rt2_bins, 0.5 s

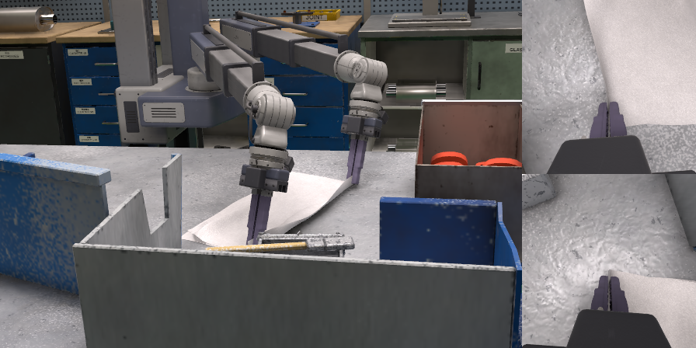R 381 -999 19, -12 -35 -93, -94 35 -1, 2. L 516 -631 20, -13 -35 -93, -93 36 0, 2. Camera 700 -2167 550, -24 92 -31, 97 23 -5

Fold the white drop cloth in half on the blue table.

0 128 129 129 119 107 128 255 128 127 129 121 104 128 255
